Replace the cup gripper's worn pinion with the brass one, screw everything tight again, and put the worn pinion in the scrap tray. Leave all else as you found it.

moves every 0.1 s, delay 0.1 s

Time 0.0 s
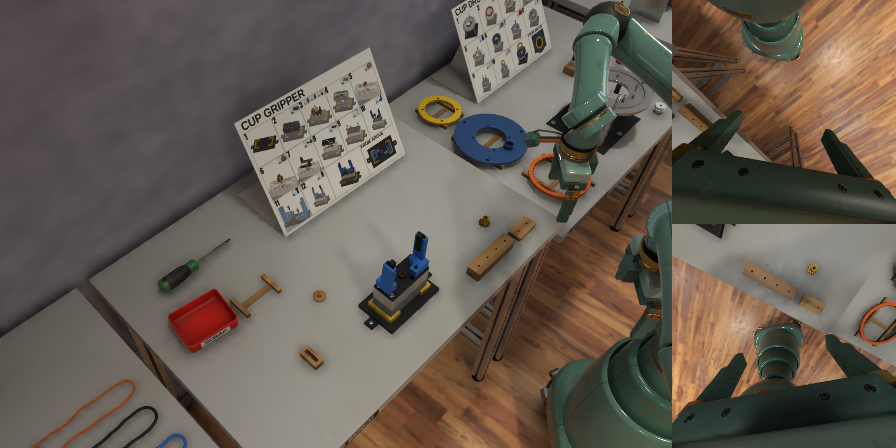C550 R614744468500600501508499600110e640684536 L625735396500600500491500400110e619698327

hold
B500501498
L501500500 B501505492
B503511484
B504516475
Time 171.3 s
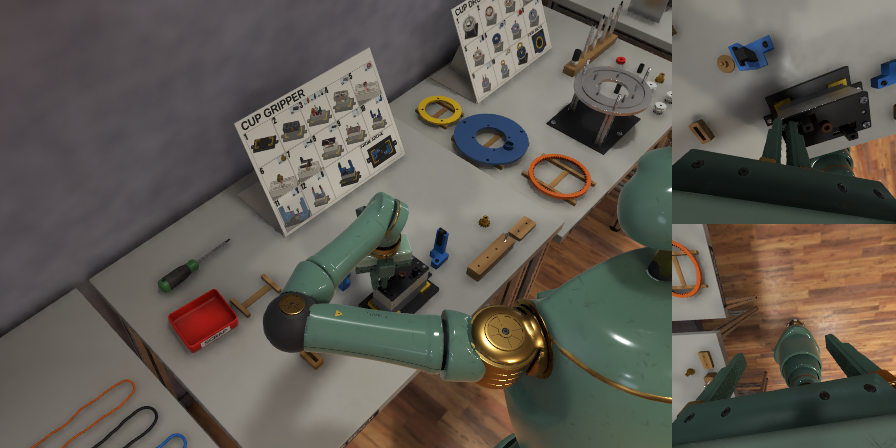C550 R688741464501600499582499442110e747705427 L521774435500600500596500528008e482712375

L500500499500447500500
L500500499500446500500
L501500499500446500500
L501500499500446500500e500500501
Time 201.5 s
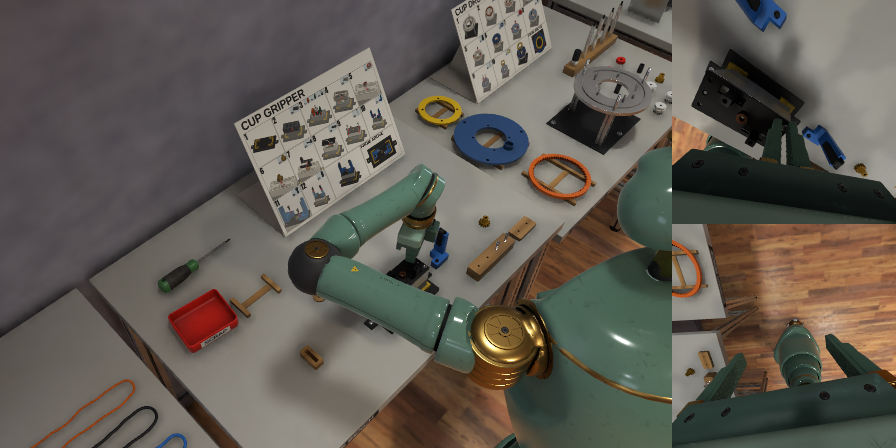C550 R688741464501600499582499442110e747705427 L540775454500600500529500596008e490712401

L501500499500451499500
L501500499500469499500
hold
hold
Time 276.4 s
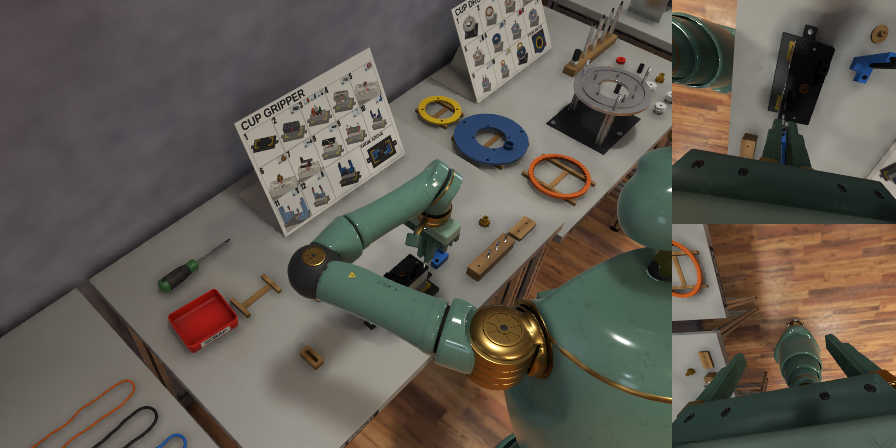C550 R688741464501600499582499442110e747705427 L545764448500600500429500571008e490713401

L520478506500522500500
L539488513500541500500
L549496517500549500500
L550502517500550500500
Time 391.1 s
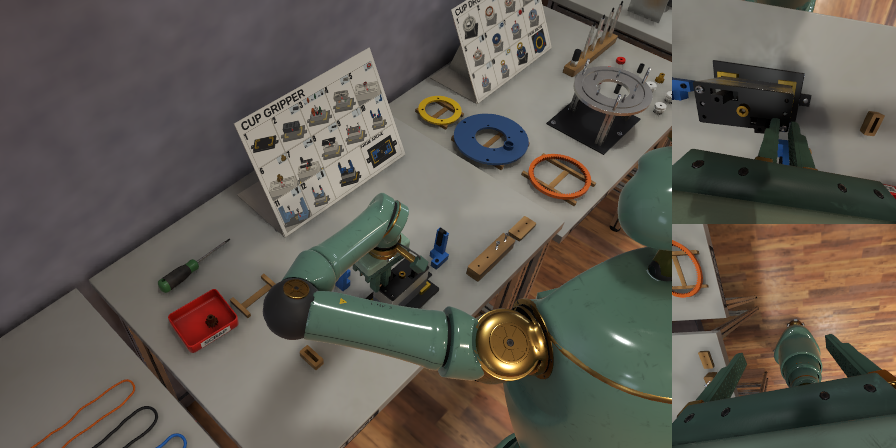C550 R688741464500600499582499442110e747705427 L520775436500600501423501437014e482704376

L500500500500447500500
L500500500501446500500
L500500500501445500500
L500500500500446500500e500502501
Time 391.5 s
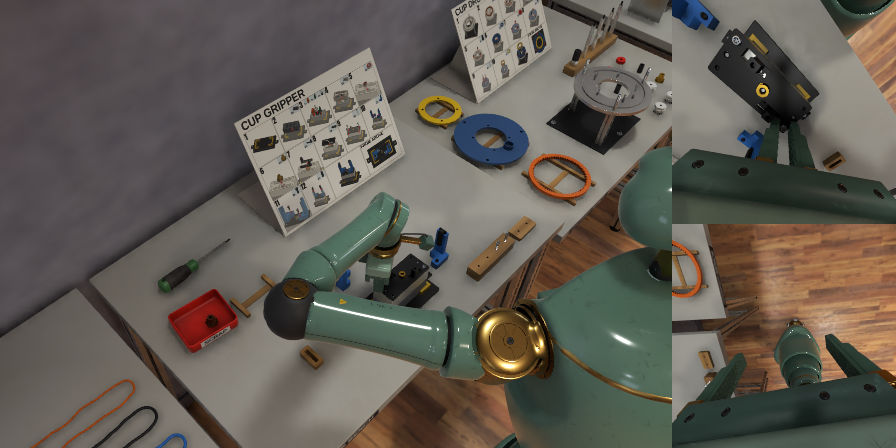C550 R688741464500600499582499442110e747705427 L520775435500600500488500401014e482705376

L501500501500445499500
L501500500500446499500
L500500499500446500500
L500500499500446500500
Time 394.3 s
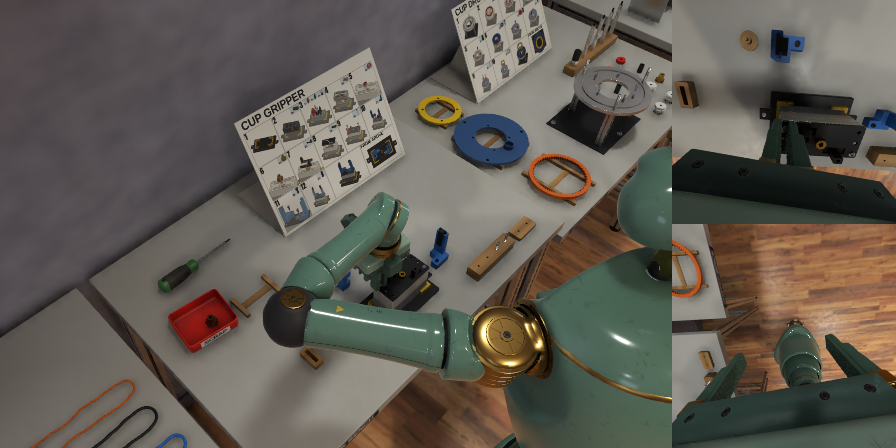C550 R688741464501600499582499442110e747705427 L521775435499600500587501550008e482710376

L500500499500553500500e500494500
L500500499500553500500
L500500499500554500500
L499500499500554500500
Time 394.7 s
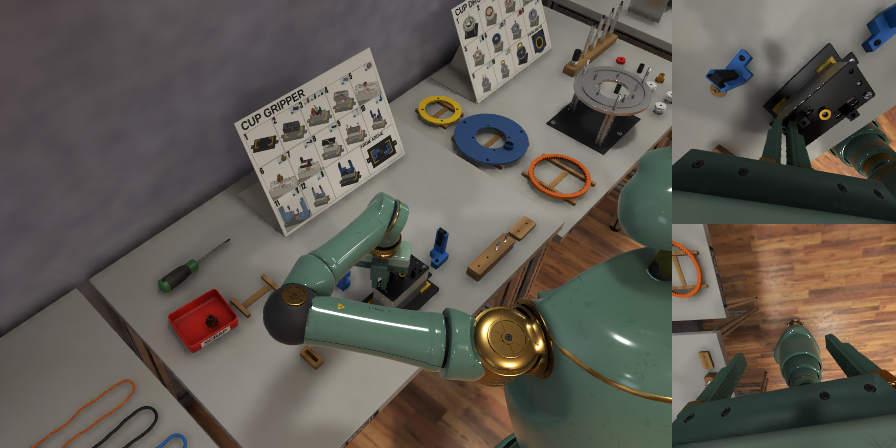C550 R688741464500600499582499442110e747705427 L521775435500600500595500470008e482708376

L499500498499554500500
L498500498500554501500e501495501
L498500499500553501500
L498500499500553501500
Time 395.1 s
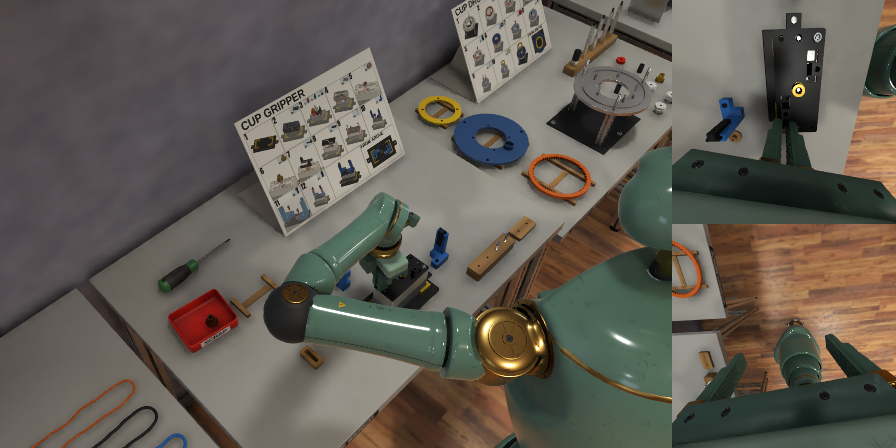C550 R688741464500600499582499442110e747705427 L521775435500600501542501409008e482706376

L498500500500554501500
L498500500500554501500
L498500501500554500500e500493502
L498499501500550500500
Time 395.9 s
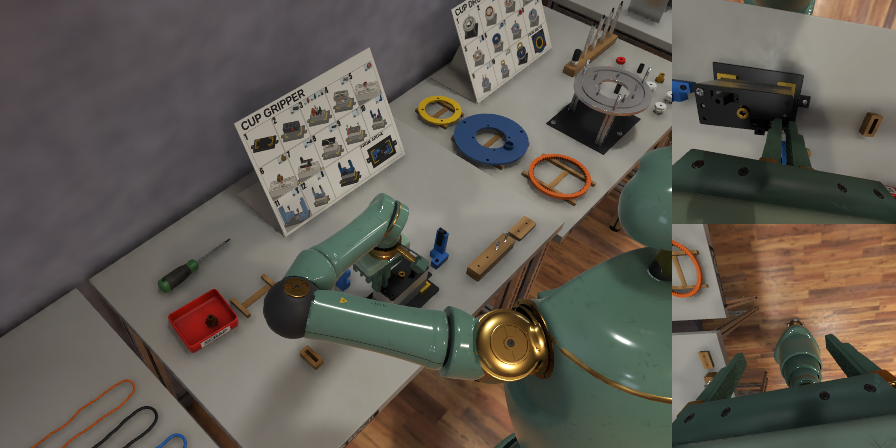C550 R688741464500600499582499442110e747704427 L521775435500600500422500437008e482703376

L499499502500476500514
L499499502500453500506
L499499502501445501500
L499499501501445501500
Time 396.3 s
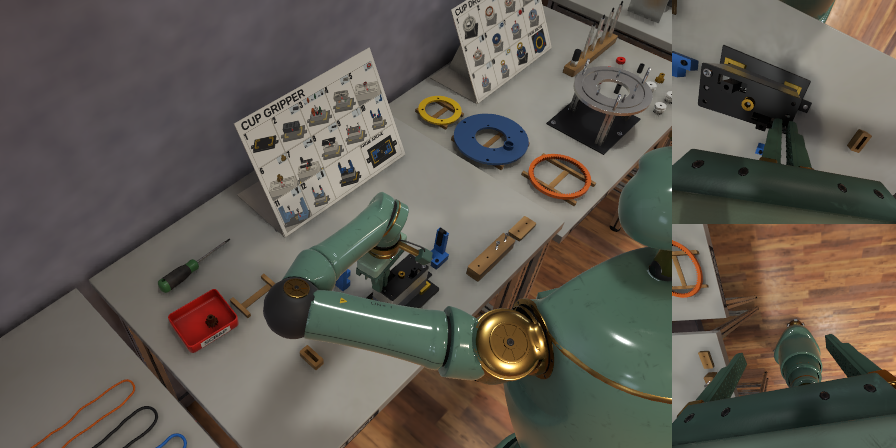C550 R688741464500600499582499442110e747704427 L521775435501600500448500415008e482704376

L499499501501444500500e500501500
L499500501500445500500
L500500500500445500500
L500499499500446500500
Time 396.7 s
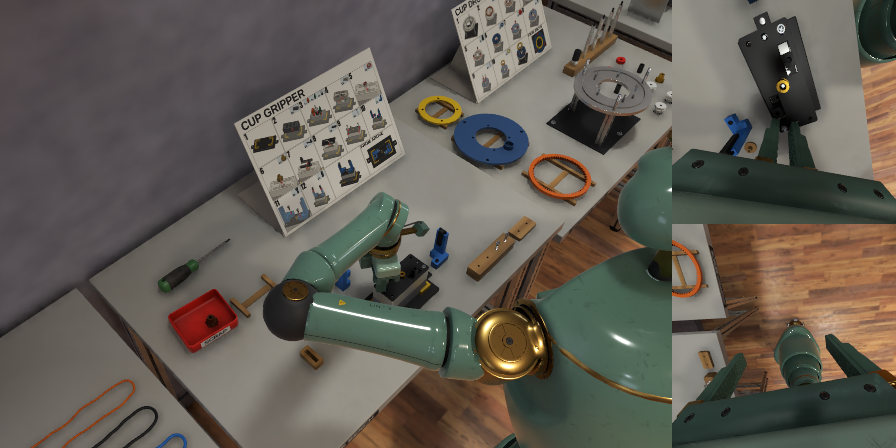C550 R688741464501600499582499442110e747705427 L521775435500600500529500404014e482706376

L500499499500446500500
L500500500500446500500
L500500500500447500500
L500500500500446500500e500501500
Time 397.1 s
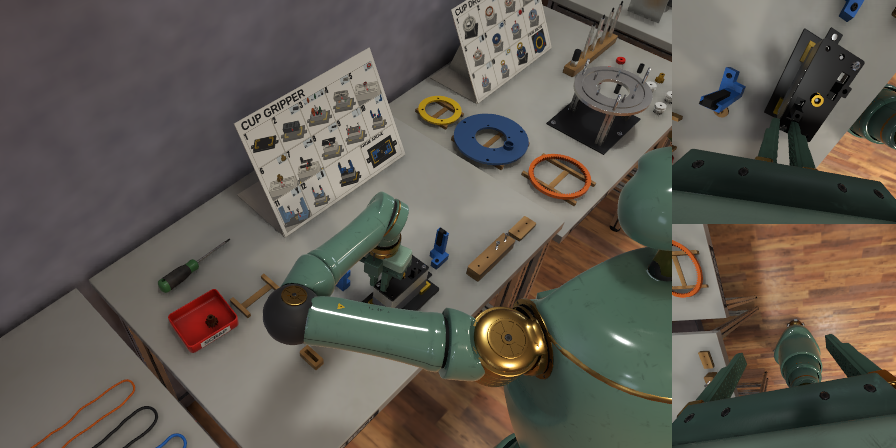C550 R688741464500600499582499442110e747705427 L521775435500600500590500457014e482708376

L500500499500446500500
L500499499500446500500
L500500499500447500500
L500500500500447500500
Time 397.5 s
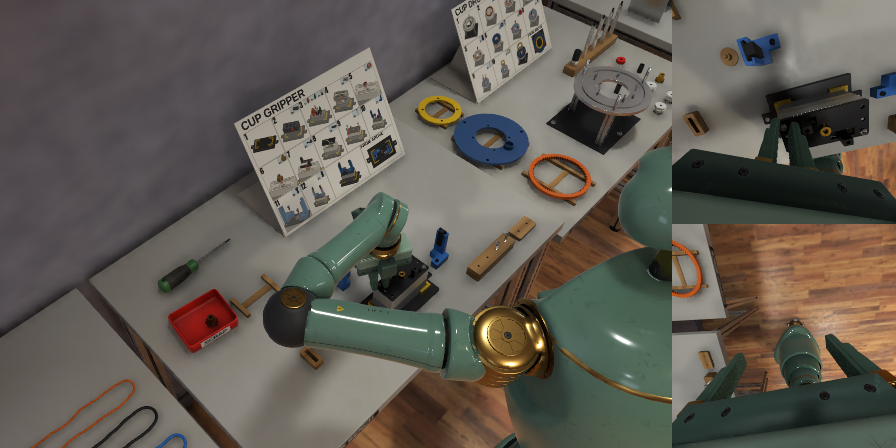C550 R688741464500600499582499442110e747705427 L521774435500600500592500538014e482709375

L500500500500446500500
L500500500500446500500e500501500
L500499500500446500500
L500499500500447500500
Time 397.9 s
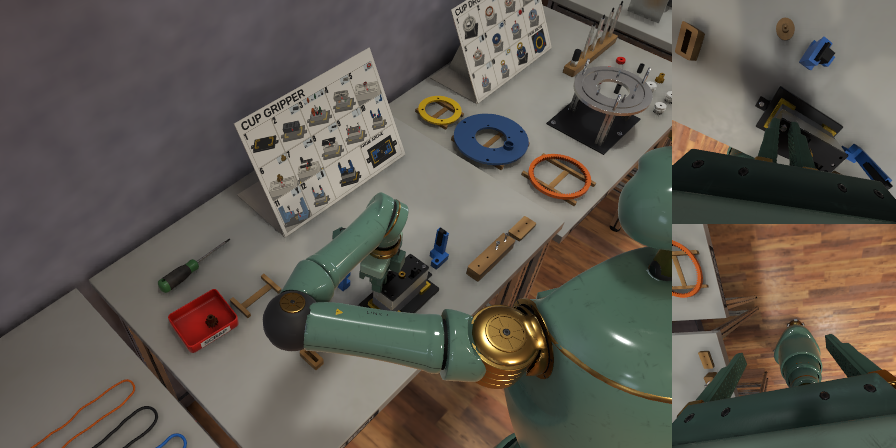C550 R688741464500600499582499442110e747704427 L521775436500600500534500594014e482711375

L500500499500446500500
L500500499500449500500
L500500500500470500500
L500500500500494500486
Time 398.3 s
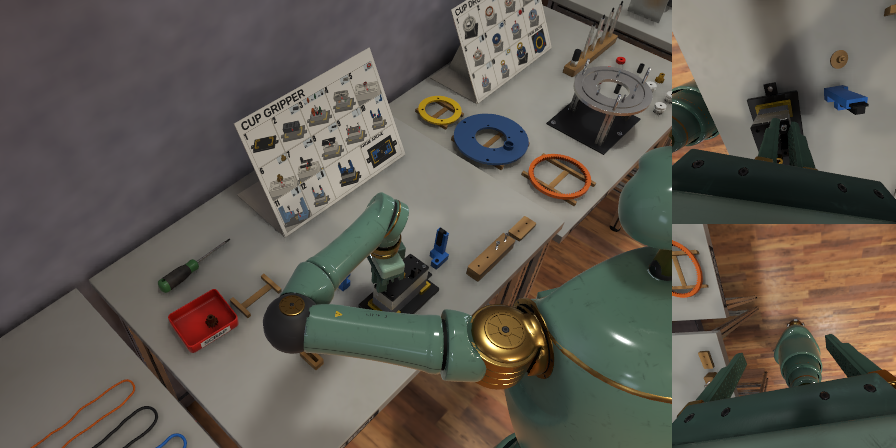C550 R688741464500600499582499442110e747704427 L521775436500600500455500590014e482713375

L500500499500522500500
L500499500500544500500e500494501
L500499500499553500500
L500500500500554500500
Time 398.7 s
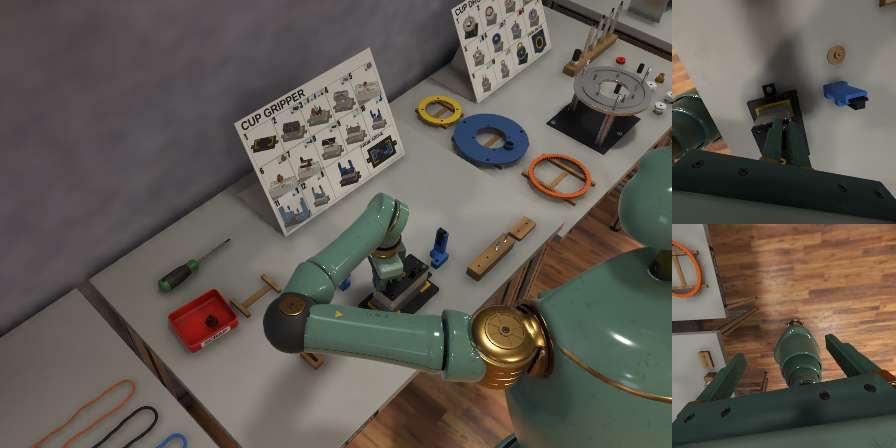C550 R688741464500600499582499442110e747705427 L521775436500600500480500598008e482712375

L500500500500554500500
L500500499500553500500
L500500500501554500500e500494499
L500500500501553500500
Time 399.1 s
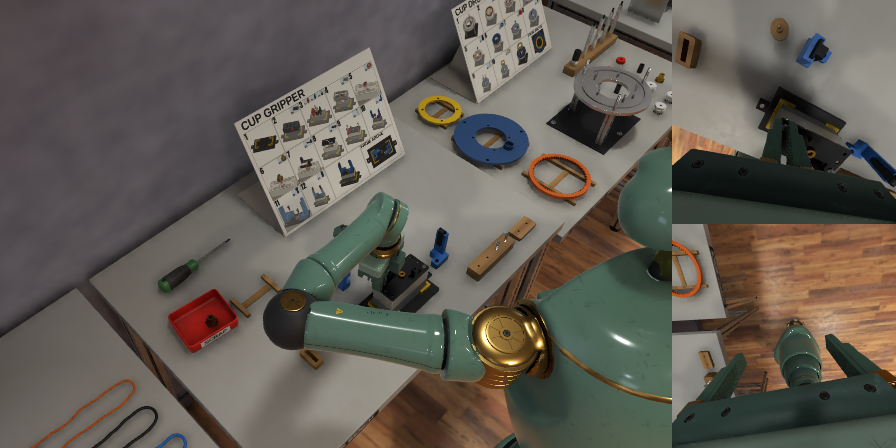C550 R688741464500600499582499442110e747705427 L521775435500600499559500580008e482711375

L500500499500553500500
L500500499500554500500
L500500500500554500500
L500500500500554500500
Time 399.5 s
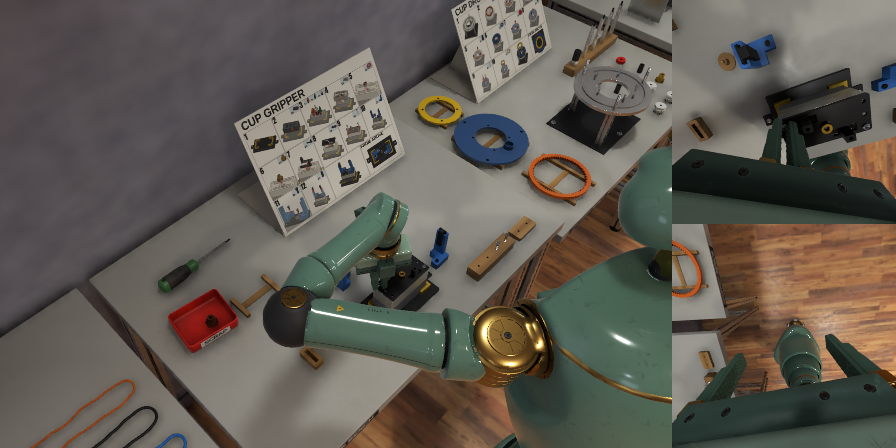C550 R688741464501600499582499442110e747705427 L521775435500600500599500511008e482709375

L500500500500554500500e500493501
L500500500500553500500
L500500500500554500500
L500500500500554500500
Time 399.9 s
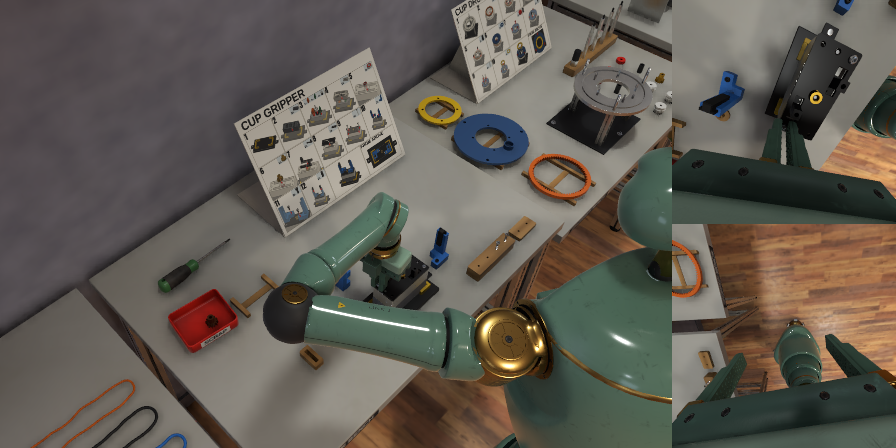C550 R688741464501600499582499442110e747705427 L521775435500600500575500434008e482707376

L500500500500553500500
L500500500500554500500
L500500500500554500500e500495500
L500500500500554500500
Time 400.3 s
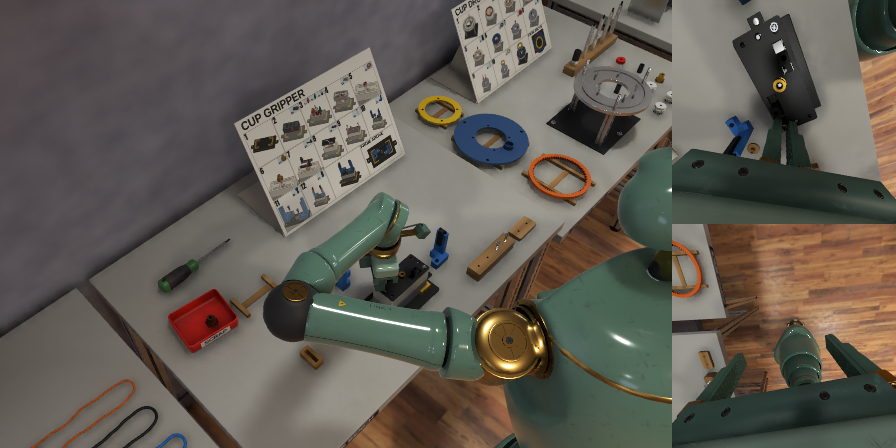C550 R688741464500600499582499442110e747705427 L520775435500600500502500400008e482706376

L500500500500554500500
L500500500500549500500
L500500500500531500500
hold
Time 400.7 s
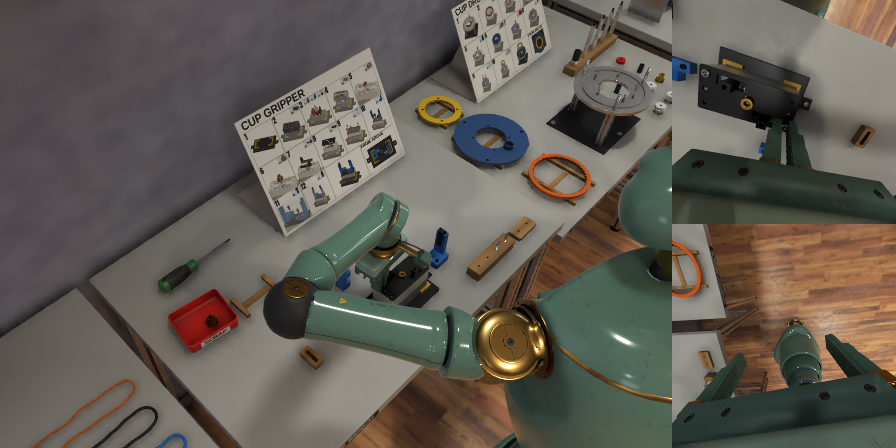C550 R688741464501600499582499442110e747704427 L520775436500600500429500430008e482704376

hold
hold
L500500500500496500514
L500500500500477500506e499498500
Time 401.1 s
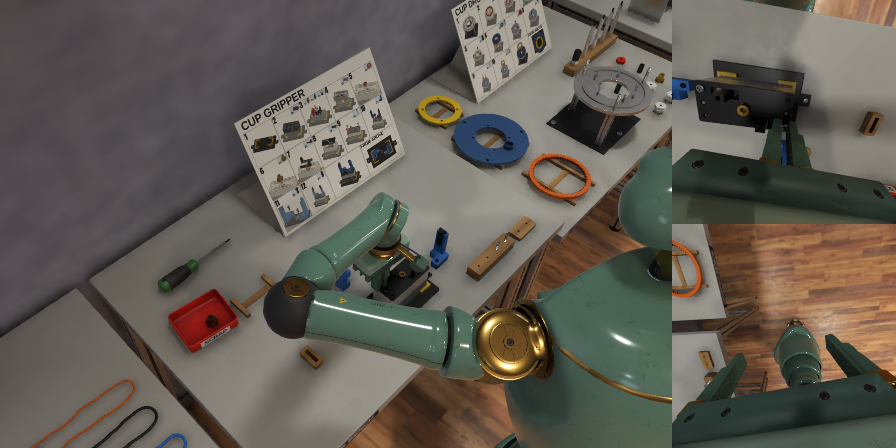C550 R688741464500600499582499442110e747704427 L520775436500600500423500436008e482704376

L500500500500457500500
L500500499500448500500
L500500499500446500500
L500500499500446500500
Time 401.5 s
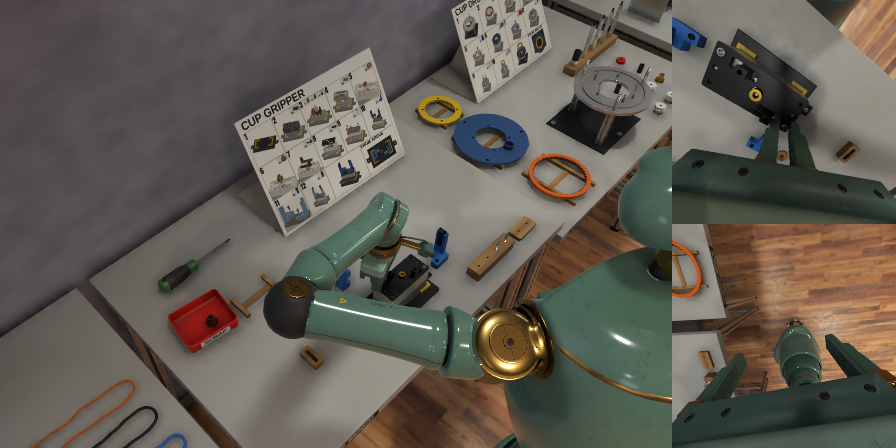C550 R688741464500600499582499442110e747705427 L520775436500600500468500405014e482705376

L500500500500445500500
L501500500501446500500e500501500
L500500500501447500500
L500500500500447500500
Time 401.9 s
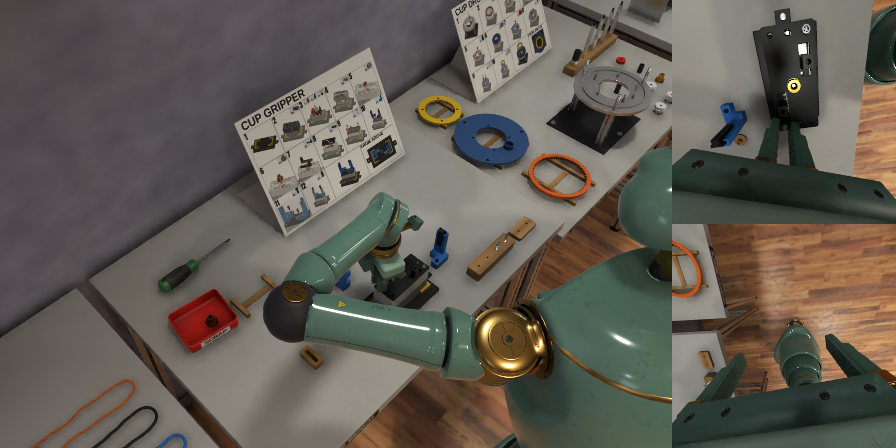C550 R688741464500600499582499442110e747705427 L521775435499600500549500413014e482706376

L500500500500446500500
L501500500500445500500
L501500500500445499500
L500500499500447500500
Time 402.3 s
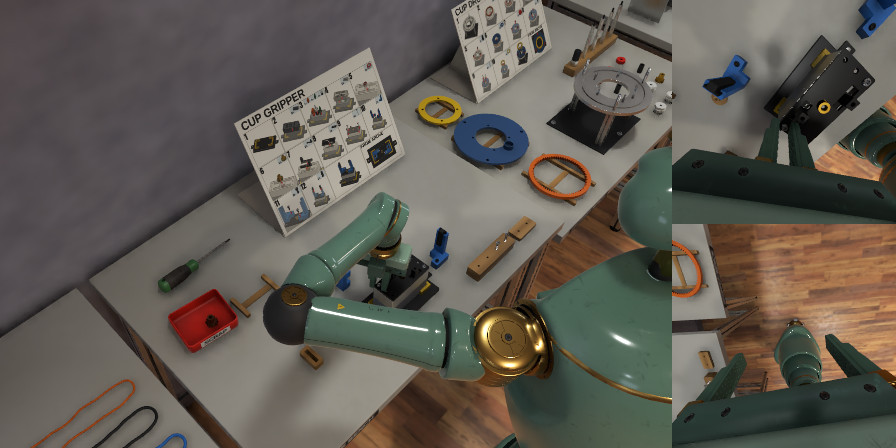C550 R688741464500600499582499442110e747705427 L521775435499600500597500477014e482708376

L500500499500447500500e500502499
L500500499501446500500
L500500500500446500500
L500500500500446500500
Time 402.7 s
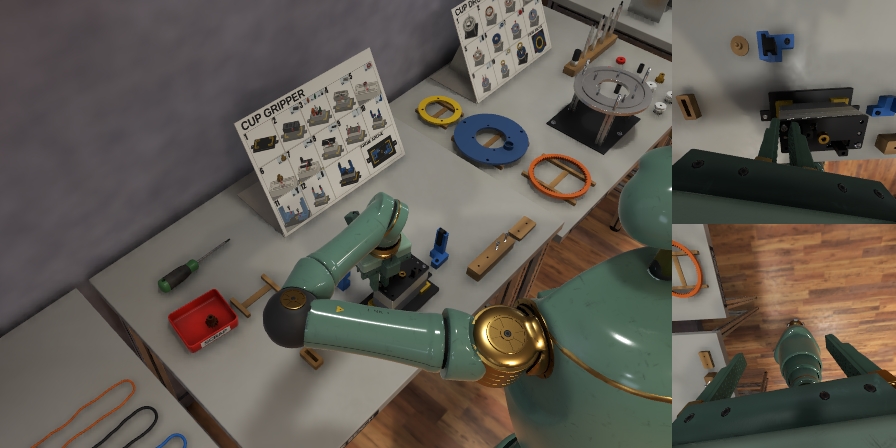C550 R688741464500600499582499442110e747704427 L521775435500600500583500556014e482710375

L500500500500446500500e500502500
L501500499500446500500
L501500499500446500500
L500500500500446500500
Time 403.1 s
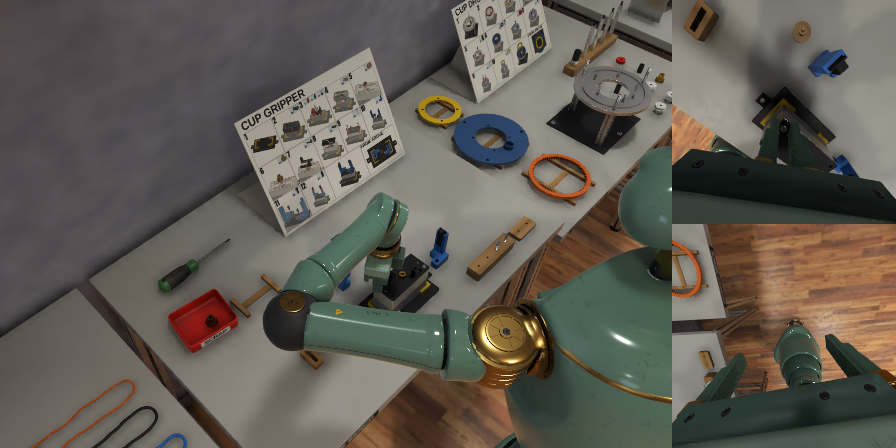C550 R688741464501600499582499442110e747704427 L521775436500600500514500599014e482711375

L500500500500449500500
L500500500500470500500e500498501
L501500500500494500486
L500500500500522500500
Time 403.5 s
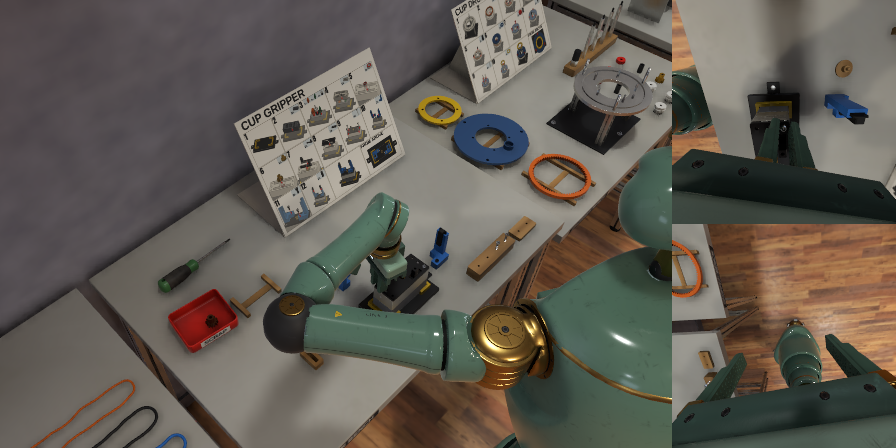C550 R688741464501600499582499442110e747705427 L521775436500600500449500586014e482712375

L500500500500544500500
L499500500500552500500
L500500500500553500500
L500500500500554500500
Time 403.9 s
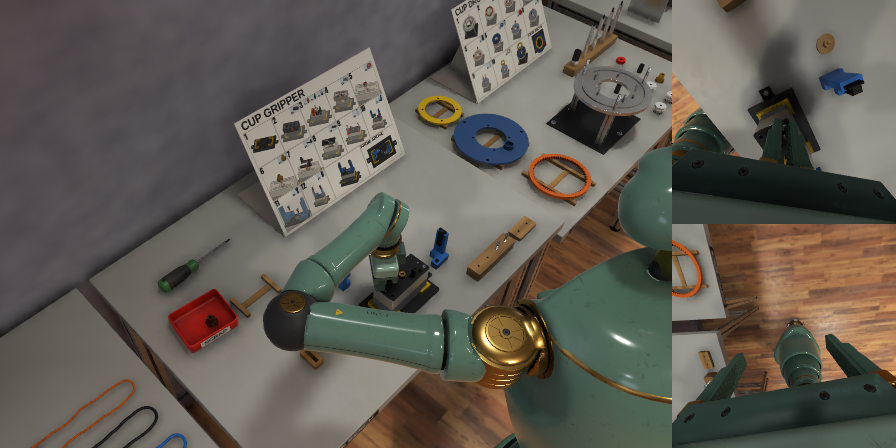C550 R688741464500600499582499442110e747705427 L521775436500600500501500600008e482711375

L500500499500554500500
L500500499500554500500e500494500
L500500499500554500500
L500500499500553500500
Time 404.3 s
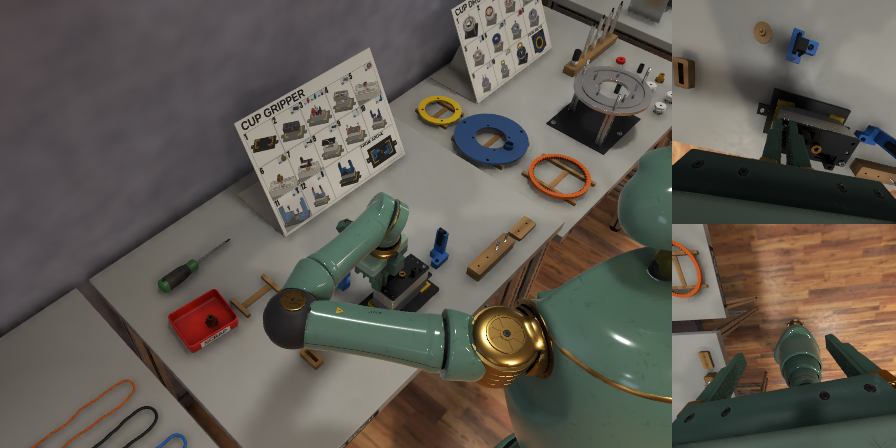C550 R688741464500600499582499442110e747705427 L521775435500600500575500567008e482710375

L500500499500553500500
L500500499500554500500
L500500500500554500500
L500500500500554500500e501495502
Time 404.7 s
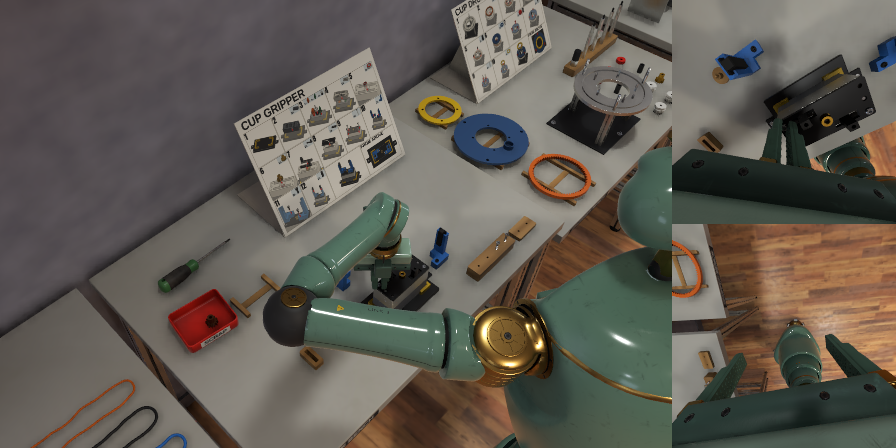C550 R688741464500600499582499442110e747705427 L521775435500600500599500490008e482709376

L500500499500555500500
L500500499500553500500
L499500499500553500500
L499499499500554500500e501494502
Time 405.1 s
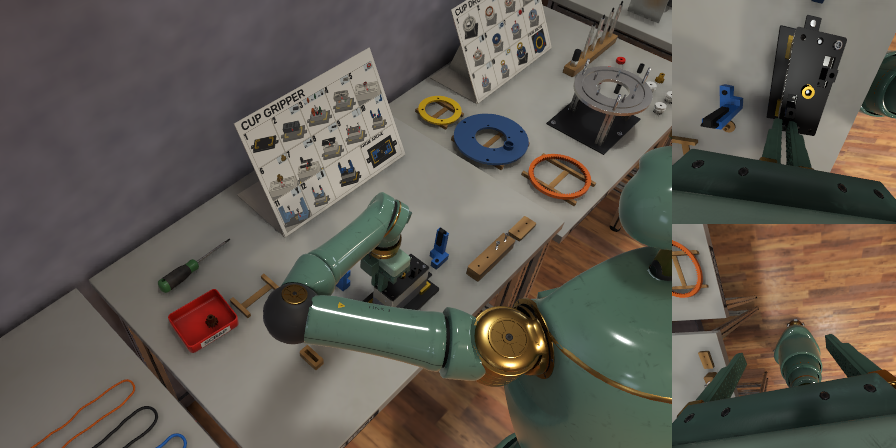C550 R688741464500600499582499442110e747704427 L521775435500600500560500420008e482707376

L500499499500554500500
L500499500500553500500
L500499500500554500500
L500499500500554500500
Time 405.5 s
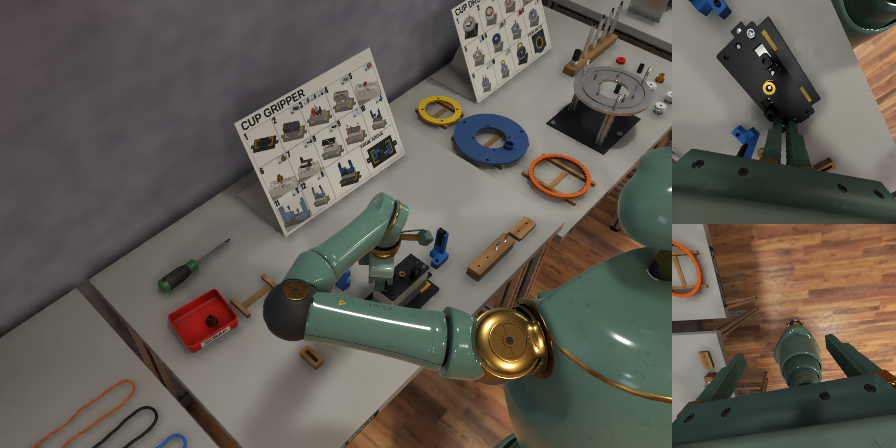C550 R688741464500600499582499442110e747705427 L521775435500600500481500402008e482705376

L499499500500550500500e500494501
L499499500500531500500
L500500500501511501500
hold
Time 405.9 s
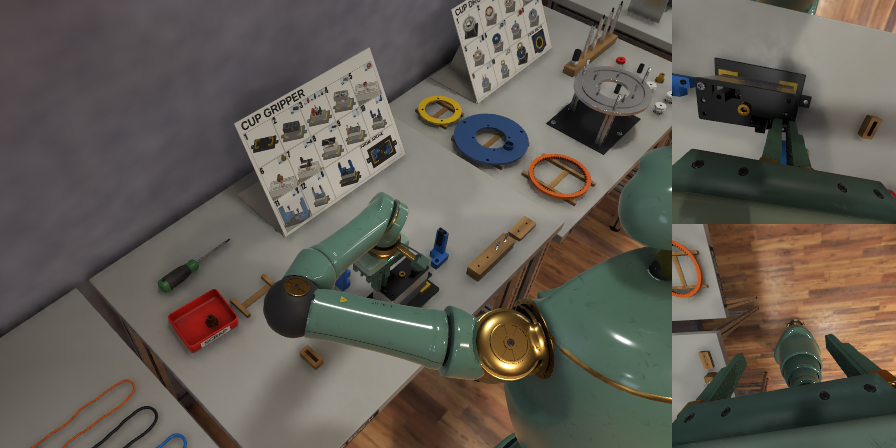C550 R688741464500600499582499442110e747704427 L520775436501600500424500435008e482703376

L500499500500500500500
hold
hold
L500499500500477500514
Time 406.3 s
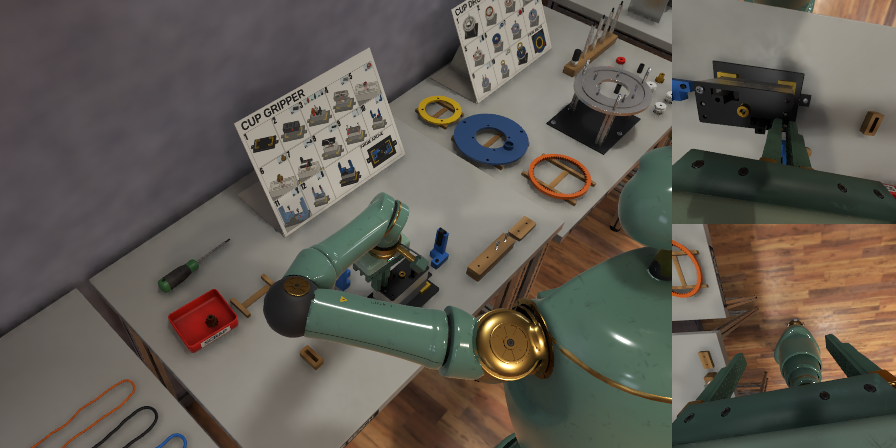C550 R688741464501600499582499442110e747704427 L520775436500600500423500437008e482703376

L500499500500453500506
L500500499500446500500
L500500499500446500500
L500500499500446500500e499501499
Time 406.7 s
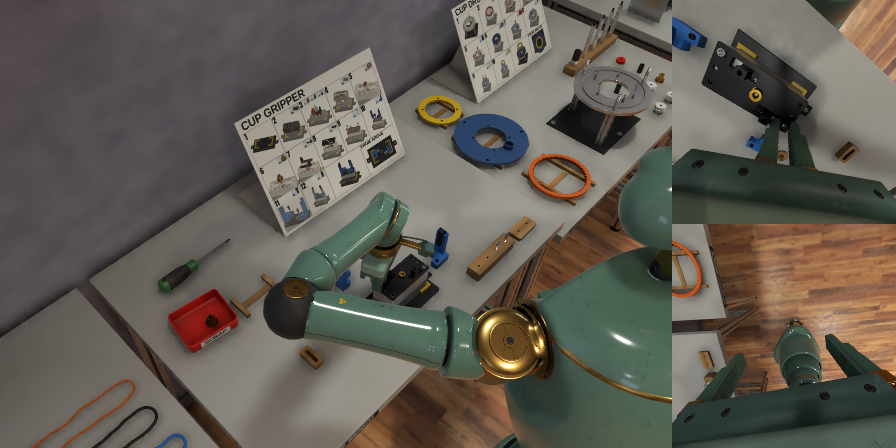C550 R688741464500600499582499442110e747704427 L520775436500600500468500405014e482705376

L500500500500447500500
L500500500500447500500
L500501499501447500500
L500501499501446500500
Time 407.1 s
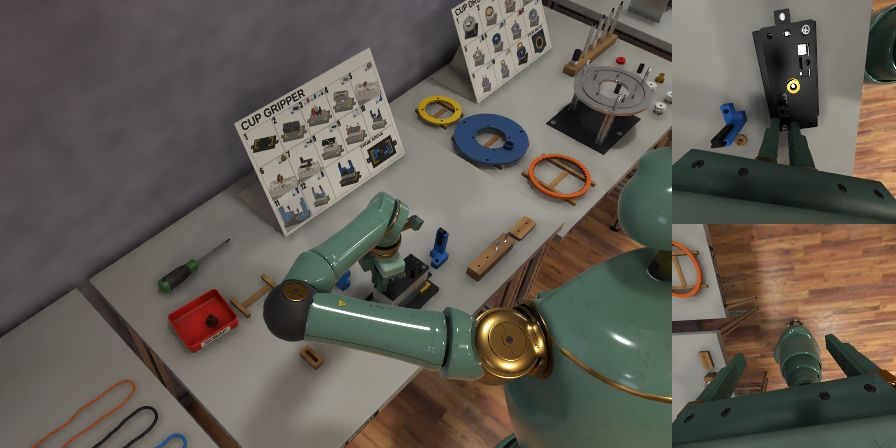C550 R688741464500600499582499442110e747705427 L521775435500600500548500413014e482706376

L500500499500446500500
L501500500500447500500e500500501
L501500501500447500500
L500500501500446500500
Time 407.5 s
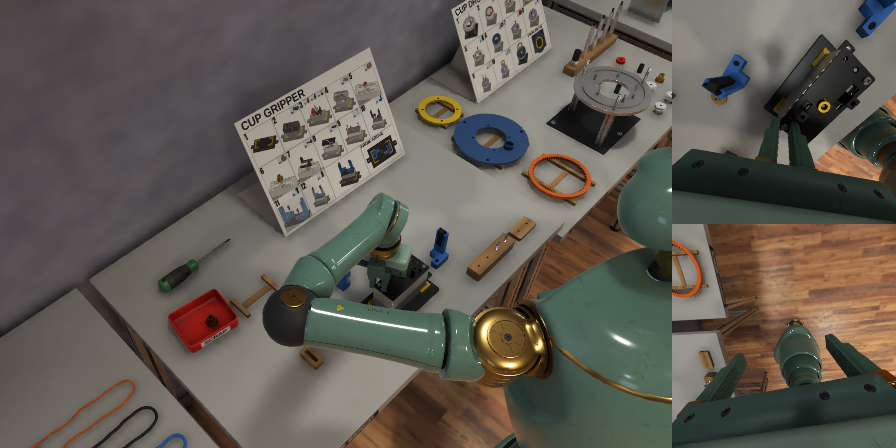C550 R687741464501600499582499442110e747705427 L521775435499600500597500476014e482708376

L500500500500446500500
L500500499500446500500
L500500499500446500500
L500500499500446500500
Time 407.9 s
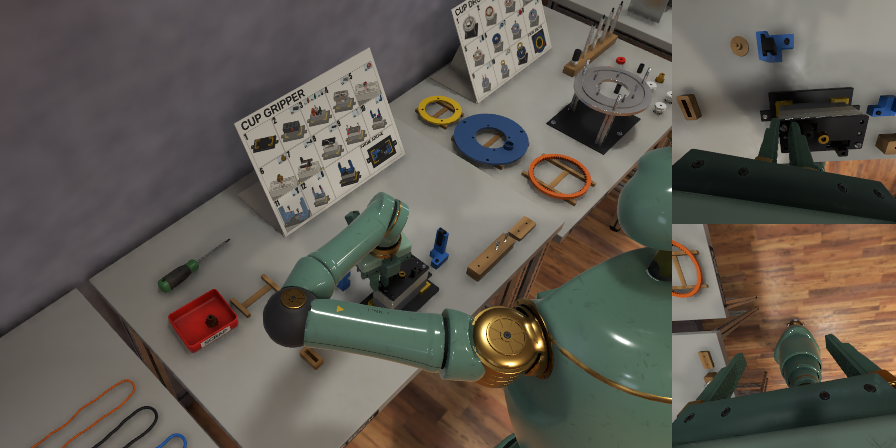C550 R688741464500600499582499442110e747705427 L521775435500600500583500556014e482710376

L500500500500446500500e500501500
L500500500500446500500
L500500500500447500500
L500500500500446500500
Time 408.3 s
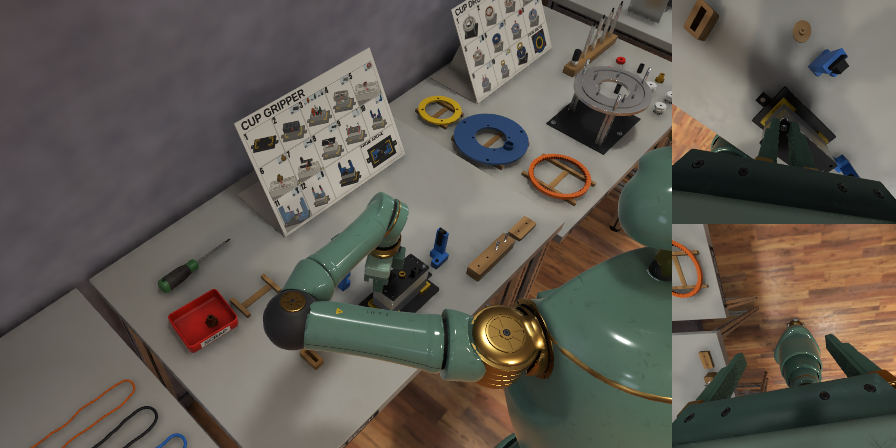C550 R688741464500600499582499442110e747705427 L521775436500600500515500599014e482711375

L500500500500449500500
L500500499500469500500
L500500499500494500486
L500500500500522500500e500495501
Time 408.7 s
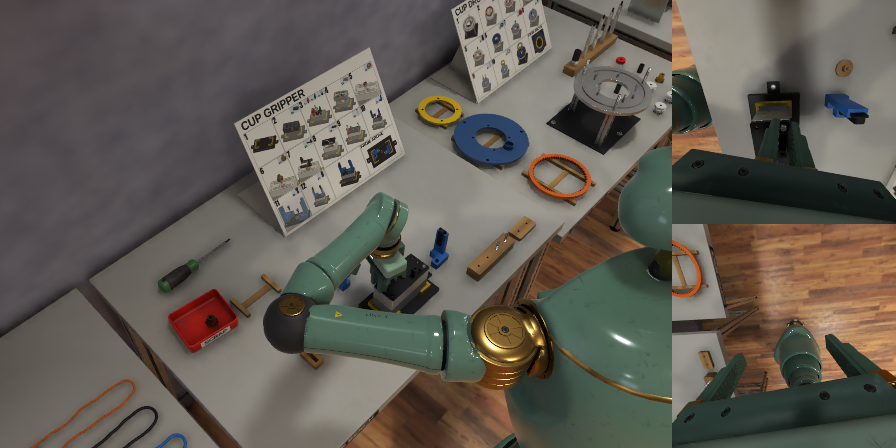C550 R688741464500600499582499442110e747705427 L521775436500600500449500586014e482713375

L500500500500544500500
L500499500500552500500
L500499499500554500500
L500499499500554500500
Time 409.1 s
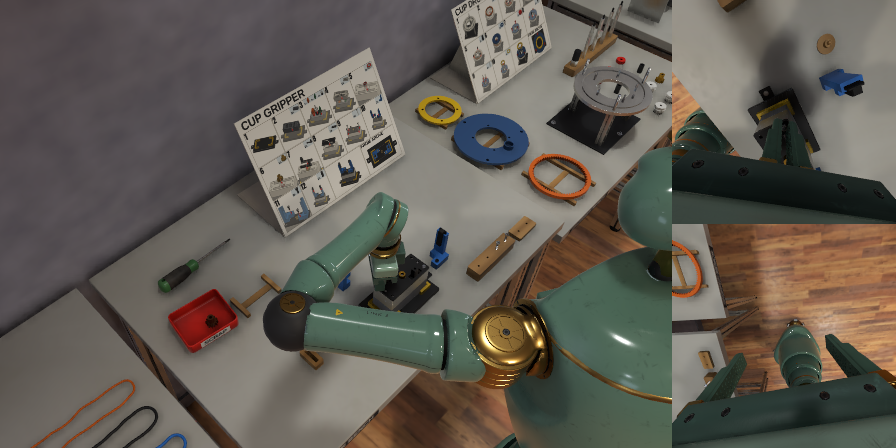C550 R688741464500600499582499442110e747705427 L521775436500600500501500600008e482711375

L500500500500554500500
L500500500500554500500e500494501
L500500500501554500500
L500499499501554500500
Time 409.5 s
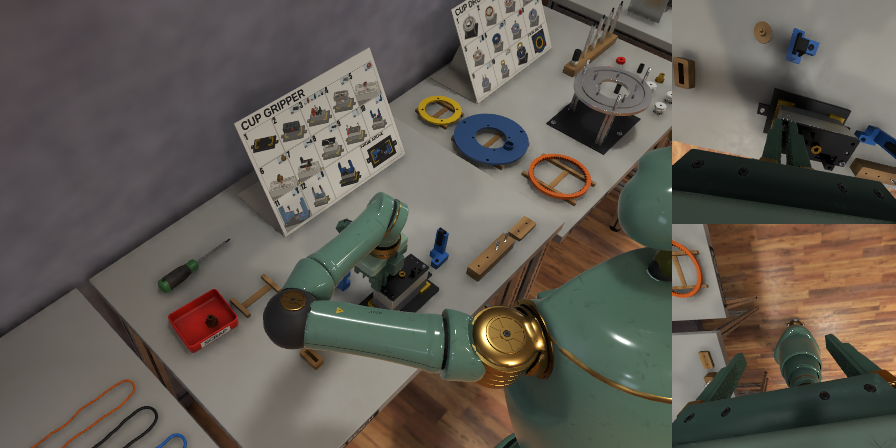C550 R688741464500600499582499442110e747705427 L521775435500600499575500567008e482710376

L500499499500554500500
L500499499500554500500
L500499499500553500500e501494502
L500499499500553500500
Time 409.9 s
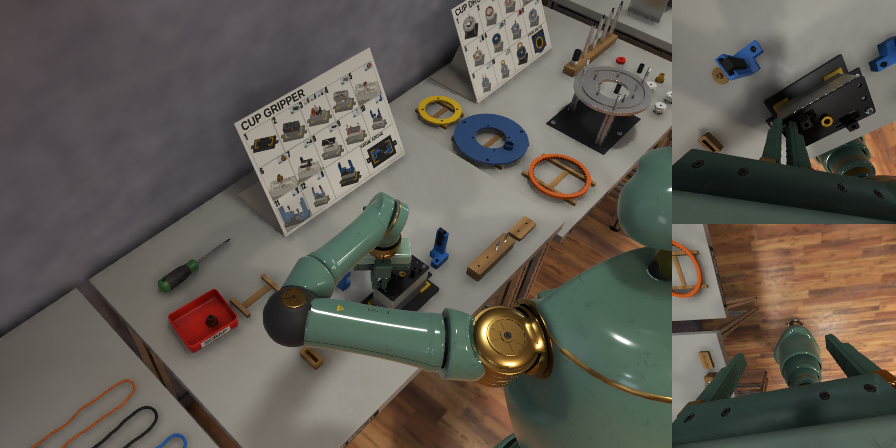C550 R688741464500600499582499442110e747705427 L521775435500600500599500490008e482709375

L499500499500553500500
L499499499500554500500
L499499499500553500500
L499499500500554500500e500493501
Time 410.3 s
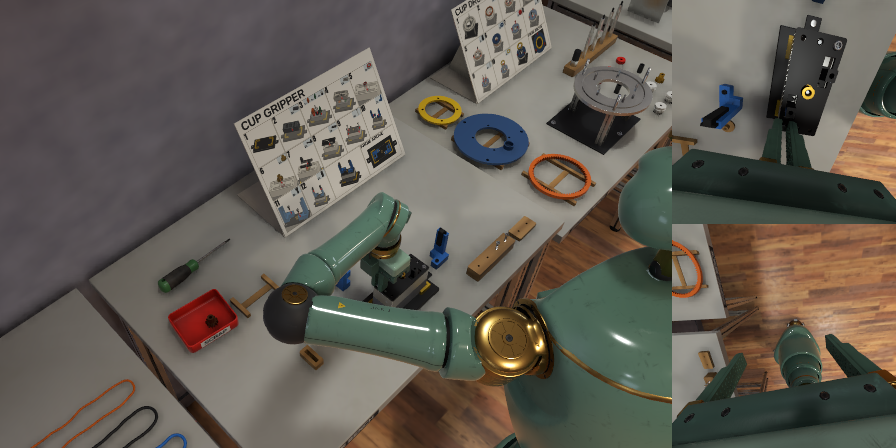C550 R688741464500600499582499442110e747705427 L521775435500600500560500420008e482707376

L500499500500554500500
L500499500500554501500
L500499500500554501500
L500499500500554500500
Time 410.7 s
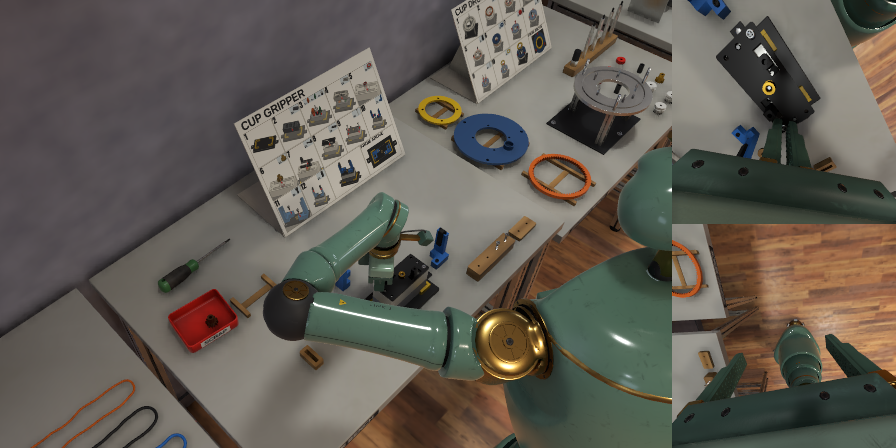C550 R688741464501600499582499442110e747705427 L520775435500600500481500402008e482705376

L500499500500550500500
L500500500500531500500
L500499500500511500500
hold
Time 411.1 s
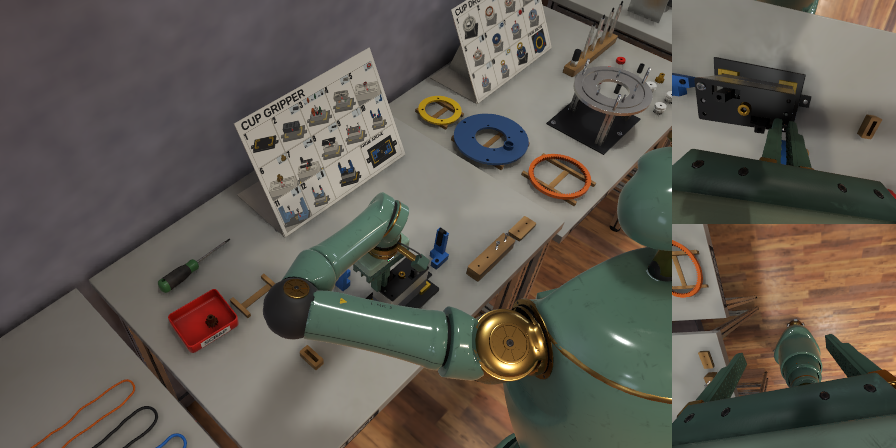C550 R688741464500600499582499442110e747705427 L520775436500600500424500435008e482704376

hold
L500499500500477500514e500498500
L500499500500454500506
L500500500500446500500
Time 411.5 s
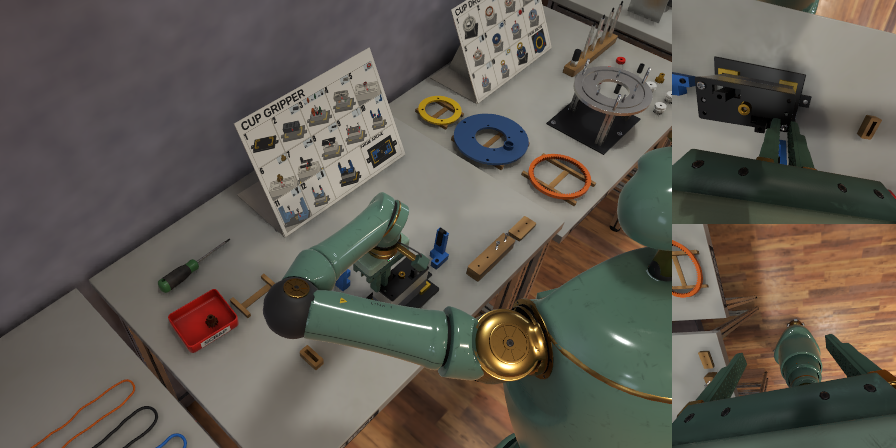C550 R688741464500600499582499442110e747705427 L520775436500600500432500426022e482704376

L500501500500446500500
L500500500500446500500
L500499499500446500500
L500500499501447500500e500501499
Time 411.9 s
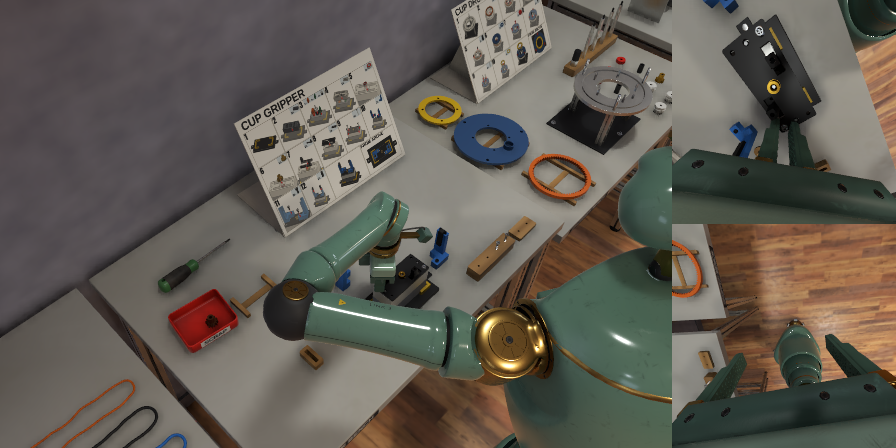C550 R688741464501600499582499442110e747705427 L520775435500600500509500400014e482706376

L500500499501447500500
L501499499500446500500
L501500500500446500500
L500500500500447500500
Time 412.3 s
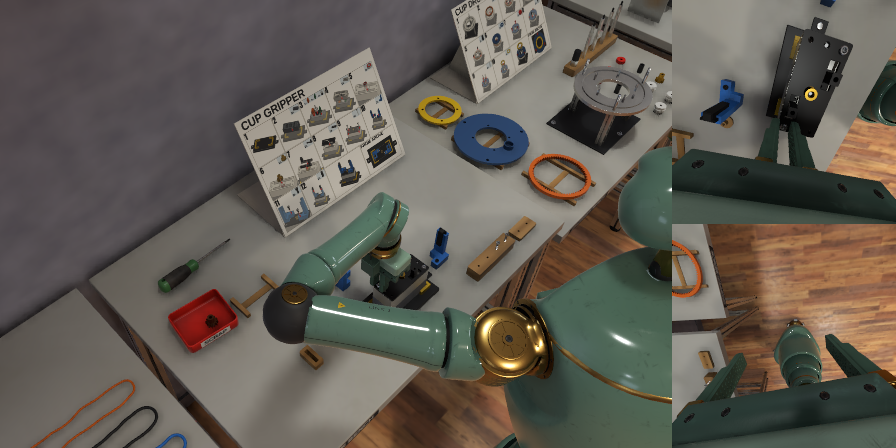C550 R688741464500600499582499442110e747705427 L521775435500600500580500440014e482707376

L500500499500446500500
L500500499500446500500
L500500500500446500500e500502500
L500500500500446500500
